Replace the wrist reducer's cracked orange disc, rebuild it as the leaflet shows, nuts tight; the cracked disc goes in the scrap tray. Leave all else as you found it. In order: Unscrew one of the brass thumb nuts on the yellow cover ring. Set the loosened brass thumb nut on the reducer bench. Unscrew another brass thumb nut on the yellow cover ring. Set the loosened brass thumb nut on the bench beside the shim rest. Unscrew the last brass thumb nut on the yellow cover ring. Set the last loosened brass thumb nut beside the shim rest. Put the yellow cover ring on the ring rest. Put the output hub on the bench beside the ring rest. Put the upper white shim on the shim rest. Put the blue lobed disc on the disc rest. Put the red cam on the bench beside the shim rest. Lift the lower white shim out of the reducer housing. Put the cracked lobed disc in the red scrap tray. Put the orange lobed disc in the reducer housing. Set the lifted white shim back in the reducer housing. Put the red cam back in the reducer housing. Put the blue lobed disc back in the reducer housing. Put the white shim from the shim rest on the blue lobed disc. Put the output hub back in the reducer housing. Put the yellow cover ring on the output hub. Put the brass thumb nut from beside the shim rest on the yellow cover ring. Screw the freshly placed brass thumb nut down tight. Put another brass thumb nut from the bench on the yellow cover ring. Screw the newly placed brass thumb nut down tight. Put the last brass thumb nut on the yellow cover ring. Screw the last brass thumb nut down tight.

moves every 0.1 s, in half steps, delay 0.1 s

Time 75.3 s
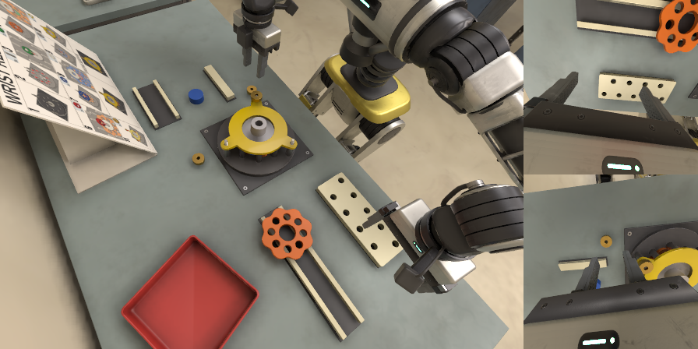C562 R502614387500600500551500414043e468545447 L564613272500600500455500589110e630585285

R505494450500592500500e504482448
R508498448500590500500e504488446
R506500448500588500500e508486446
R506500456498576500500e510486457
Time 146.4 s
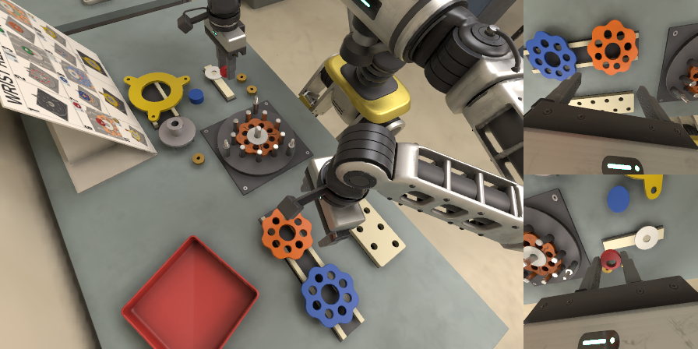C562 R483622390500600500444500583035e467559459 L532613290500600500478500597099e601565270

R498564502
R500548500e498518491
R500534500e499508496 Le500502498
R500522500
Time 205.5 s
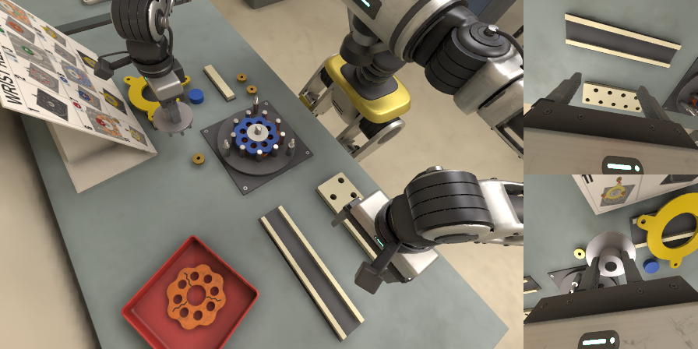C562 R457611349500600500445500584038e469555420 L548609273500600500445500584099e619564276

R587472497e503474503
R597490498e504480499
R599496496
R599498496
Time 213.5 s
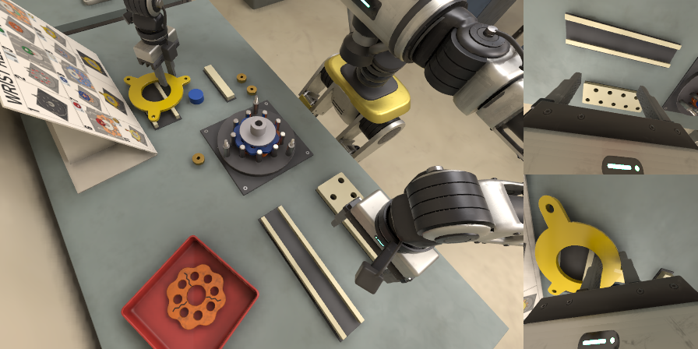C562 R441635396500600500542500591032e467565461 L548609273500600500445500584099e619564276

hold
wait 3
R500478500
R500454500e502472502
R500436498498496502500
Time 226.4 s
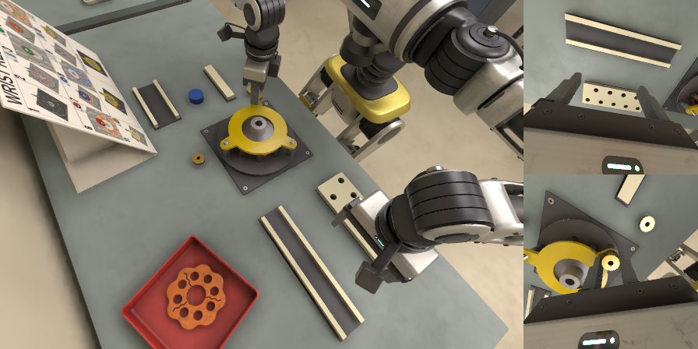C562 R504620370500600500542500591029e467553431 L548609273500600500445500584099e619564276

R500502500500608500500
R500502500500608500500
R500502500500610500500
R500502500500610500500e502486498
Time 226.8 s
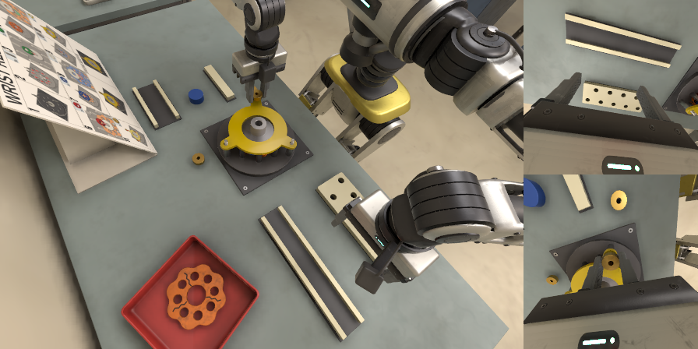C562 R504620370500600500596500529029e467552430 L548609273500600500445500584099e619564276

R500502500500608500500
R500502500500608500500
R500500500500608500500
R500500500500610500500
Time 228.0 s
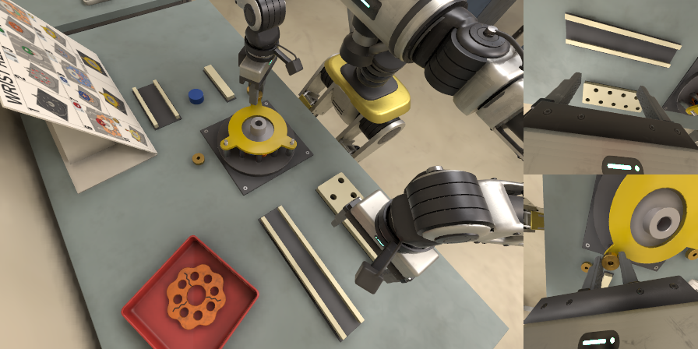C562 R504621370500600500447500415031e469546429 L548609273500600500445500584099e619564276

R500500500500450500500
R500500500500412500500
R498500500500396500500
R498500500500392500500e498506502
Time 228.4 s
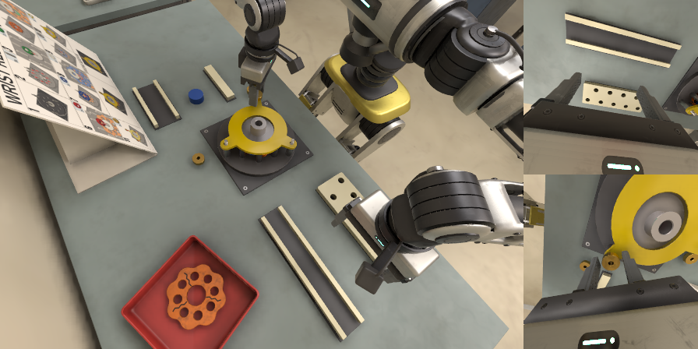C562 R504620370500600500485500401040e468548430 L548609273500600500445500584099e619564276

R500500500500392500500
R500500500500392500500
R500500500500392500500
R500500500500392500500
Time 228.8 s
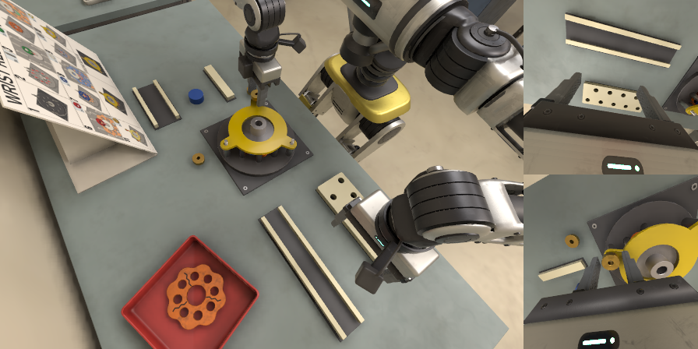C562 R504620370500600500563500422040e468550430 L548609273500600500445500584099e619564276

R500502500500390500500
R500500500500390500500e500504500
R500500500500392500500
R500500500500392500500
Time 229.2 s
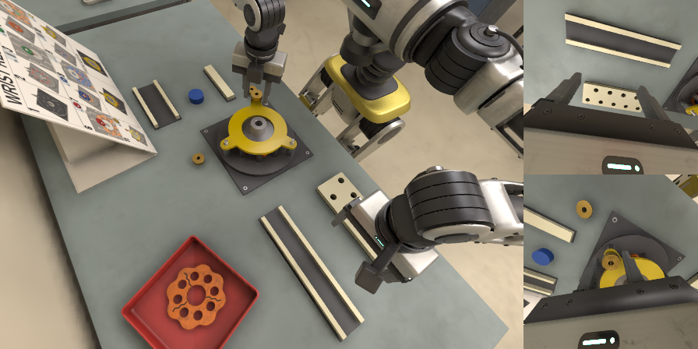C562 R504621370500600500600500495040e467552430 L548609273500600500445500584099e619564276

R500500500500390500500
R500500500500390500500e500502500
R500500500500392500500
R500500500500392500500
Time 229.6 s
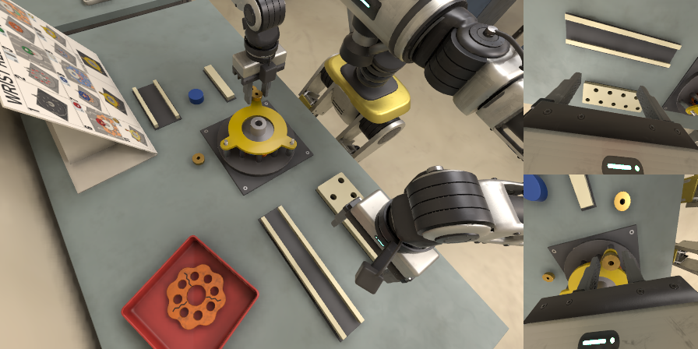C562 R504621370500600500571500570040e467553430 L548609273500600500445500584099e619564276

R500500500500392500500
R500500500500392500500
R500500500500390500500
R500500500500390500500e500502500
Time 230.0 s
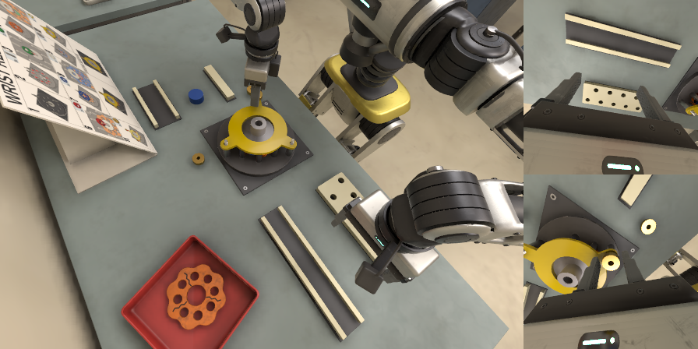C562 R504621370500600500496500600040e467555431 L548609273500600500445500584099e619564276

R500500500500392500500
R500500500500392500500
R500500500500392500500
R500500500502392500500
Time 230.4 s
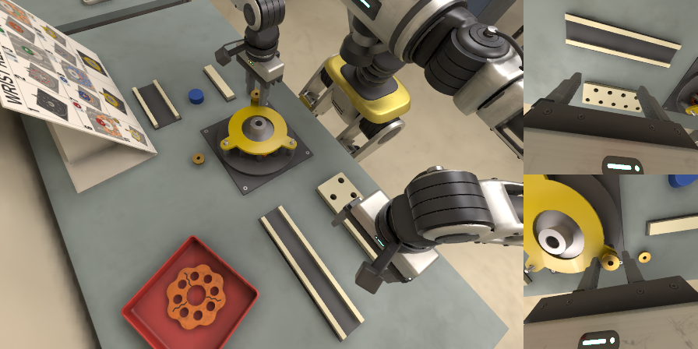C562 R504620370500600499423501564040e466556431 L548609273500600500445500584099e619564276

R500500500502392500500e501500496
R500500500500402500500
R500500500500420500500
R500502500500454500500
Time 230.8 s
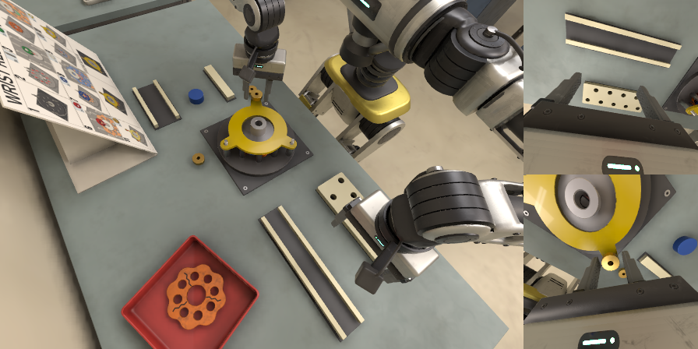C562 R504620370500600500400500493040e466557431 L548609273500600500445500584099e619564276

R500500500
R500500500500498500500
hold
R500500500
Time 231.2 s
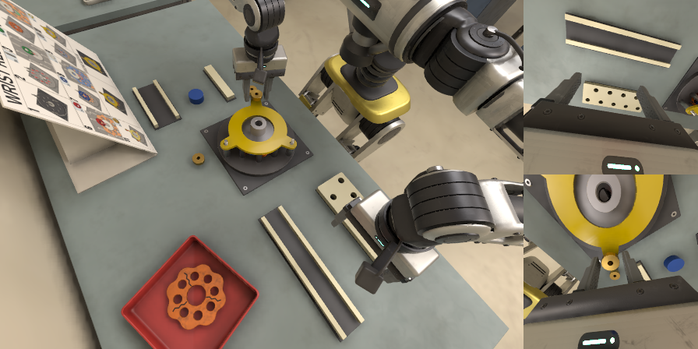C562 R504621370500600500402500479040e466557431 L548609273500600500445500584099e619564276

R500500500500506500460
R500500500500534500500
R500500500500566500500
R500500500500590500500e500492502
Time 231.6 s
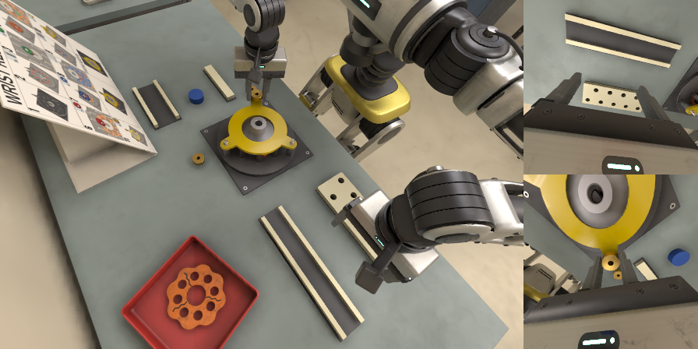C562 R504621370500600500400500505029e466557431 L548609273500600500445500584099e619564276

R500500500500604500500
R500500500500608500500
R500500500500608500500
R500500500500610500500e502488498
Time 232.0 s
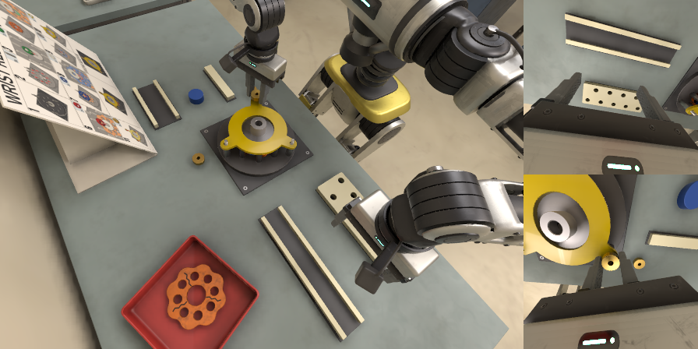C562 R504621370500600500435500576029e467556431 L548609273500600500445500584099e619564276

R500500500500610500500
R500500500500608500500
R500500500500608500500
R500500500500610500500
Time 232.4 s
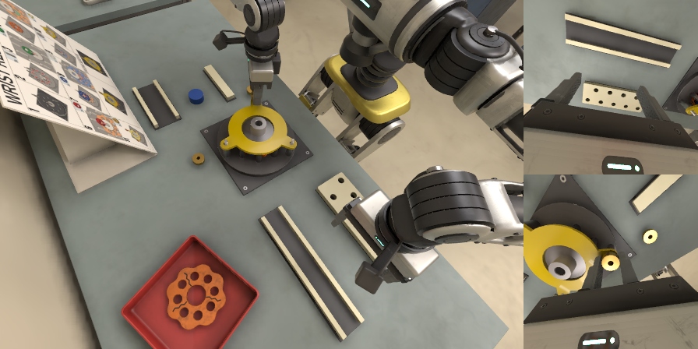C562 R504621370500600500512500599029e467554431 L548609273500600500445500584099e619564276

R500500500500610500500
R500500500500608500500e503488497
R500500500500608500500
R500500500500610500500
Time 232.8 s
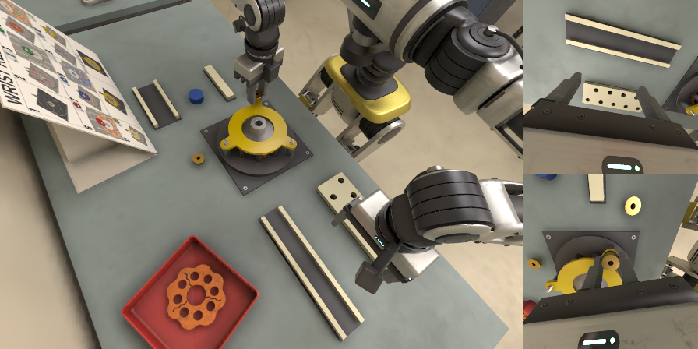C562 R504621370500600500582500558029e467553430 L548609273500600500445500584099e619564276

R500500500500610500500
R500500500500608500500
R500500500500608500500e502488498
R500500500500610500500
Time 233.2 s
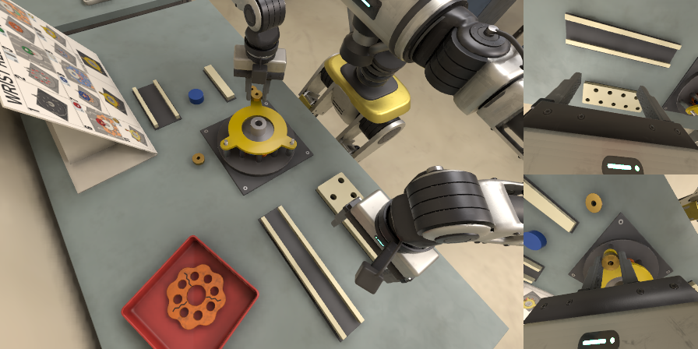C562 R504621370500600500598500478029e467551430 L548609273500600500445500584099e619564276

R500500500500610500500
R500500500500608500500
R500500500500608500500
R500500500500610500500e502486500
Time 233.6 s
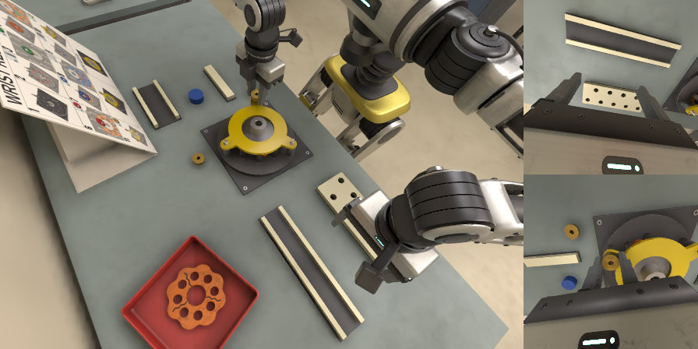C562 R504621370500600500549500413029e468550430 L548609273500600500445500584099e619564276

R500500500500610500500
R500500500500608500500
R500500500500606500500
R500500500500598500500
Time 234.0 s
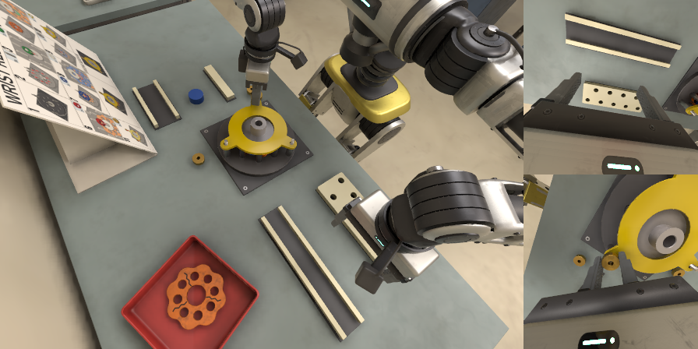C562 R504621370500600500469500405029e468547429 L548609273500600500445500584099e619564276

R500500500500576500511
R500500500500512500500e502492500
R500500500500448500500
R500500500500412500500
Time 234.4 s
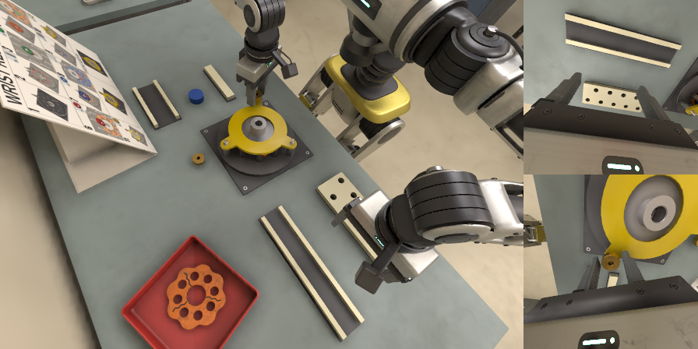C562 R504621370500600500458500409040e469547429 L548609273500600500445500584099e619564276

R500500500500398500500
R498500500500392500500
R500500500500390500500
R500500500500392500500e497504503
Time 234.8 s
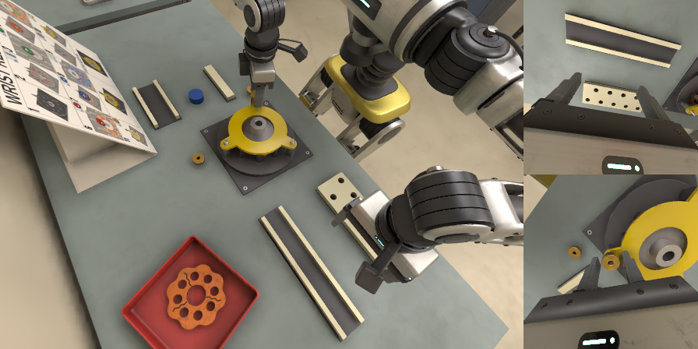C562 R504621370500600500536500407040e468550430 L548609273500600500445500584099e619564276

R500500500500392500500
R500500500500392500500
R500500500500390500500
R500500500500390500500
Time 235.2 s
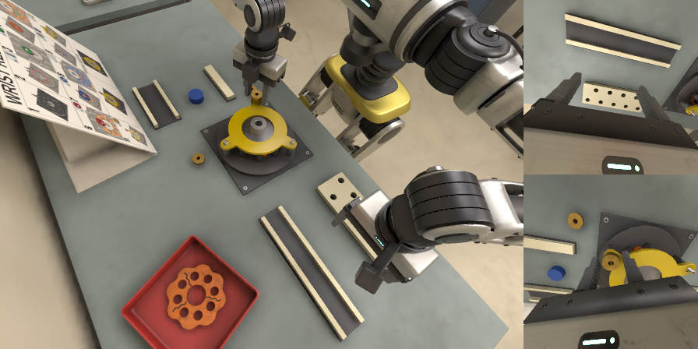C562 R504621370500600500593500464040e467551430 L548609273500600500445500584099e619564276

R500500500500392500500
R500500500500392500500e500502500
R500500500500392500500
R500500500500390500500
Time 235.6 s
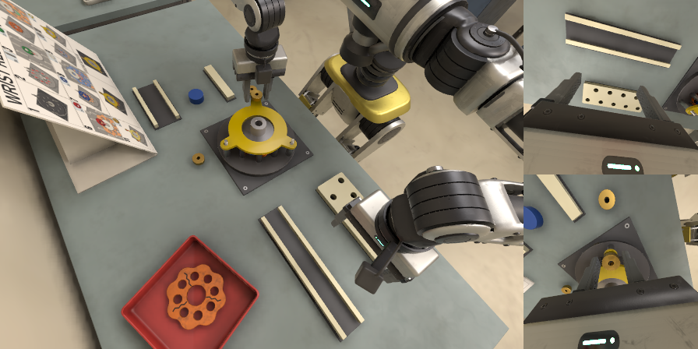C562 R504621369500600500589500545040e467553430 L548609273500600500445500584099e619564276

R500500500500390500500
R500500500500392500500
R500500500500392500500e500502500
R500500500500392500500
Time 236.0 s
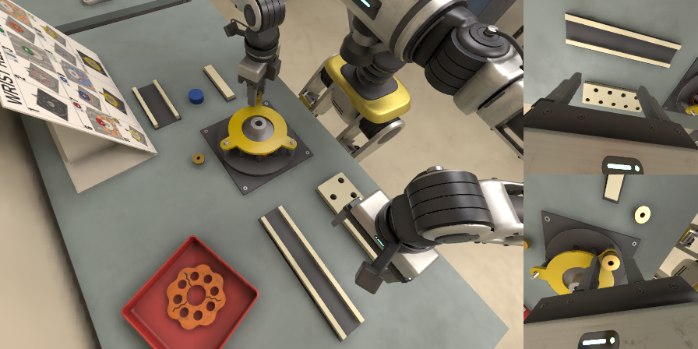C562 R504621370500600500527500596040e467554431 L548609273500600500445500584099e619564276

R500500500500392500500
R500500500500390500500
R500500500500390500500
R500500500500392500500
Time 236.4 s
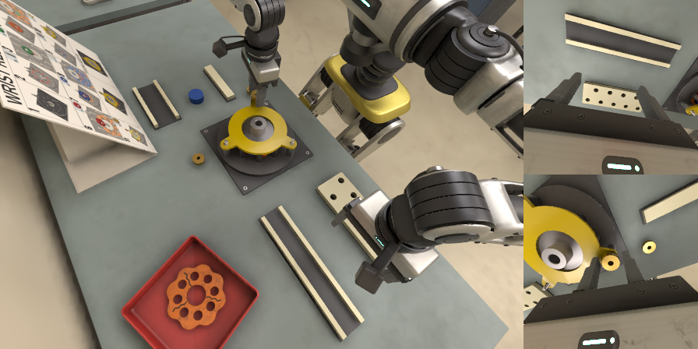C562 R504621370500600499446501584040e467556431 L548609273500600500445500584099e619564276

R500500500500392500500e500502500
R500500500502392500500
R500500500502394500500
R500500500500402500500
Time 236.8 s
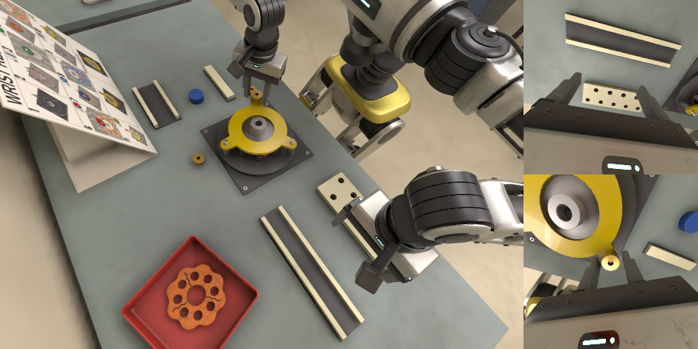C562 R504621370500600500402500518040e466557430 L548609273500600500445500584099e619564276

R500500500500420500500e500496500
R500500500500454500500
R500500500500484500500
hold
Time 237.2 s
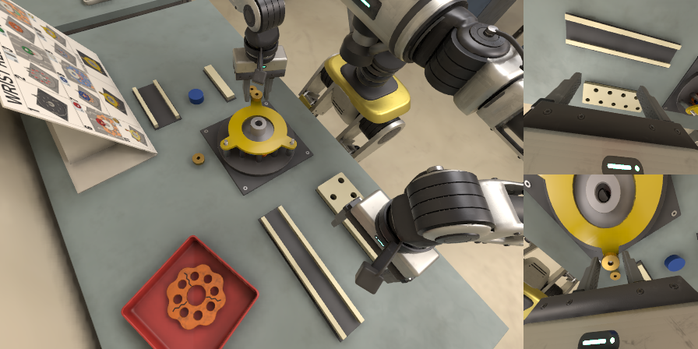C562 R504621370500600500402500479040e466557431 L548609273500600500445500584099e619564276

hold
R500500500500536500460
R500500500500570500500
R500500500500590500500
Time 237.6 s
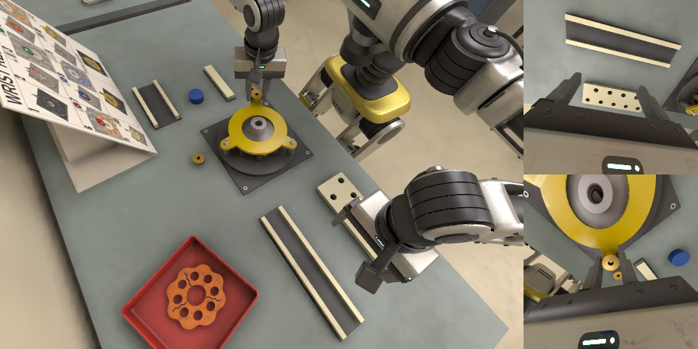C562 R504621370500600500400500505028e466557431 L548609273500600500445500584099e619564276

R500500500500604500500
R500500500500608500500
R500500500500608500500e502488498
R500500500500610500500
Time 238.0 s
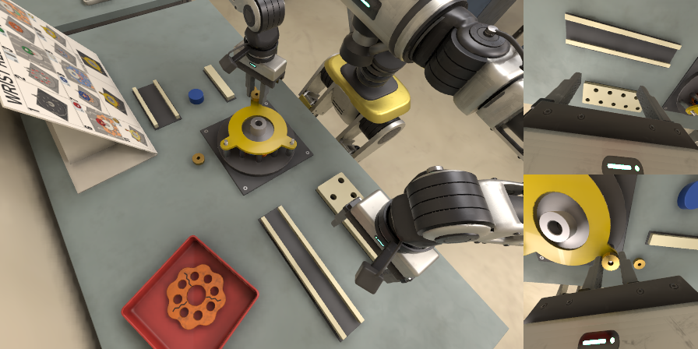C562 R504621370500600500435500576028e467556431 L548609273500600500445500584099e619564276

R500500500500610500500
R500500500500608500500
R500500500500608500500
R500500500500610500500
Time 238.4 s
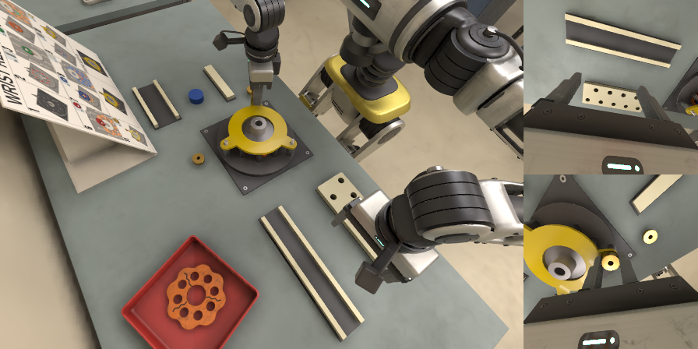C562 R504621370500600500512500599028e467555431 L548609273500600500445500584099e619564276

R500500500500610500500
R500500500500608500500e503488497
R500500500500608500500
R500500500500610500500
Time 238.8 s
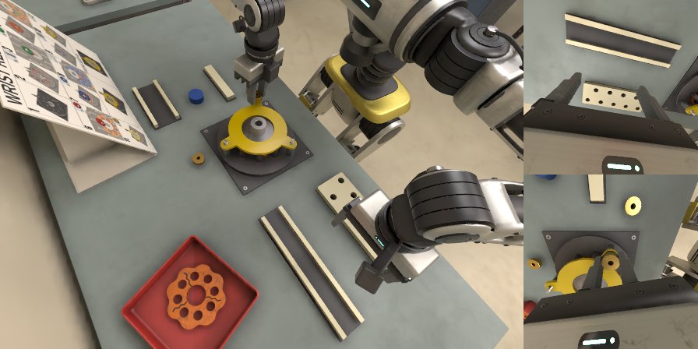C562 R504621370500600500582500558028e467553430 L548609273500600500445500584099e619564276

R500500500500610500500
R500500500500608500500
R500500500500608500500
R500500500500610500500e502486498
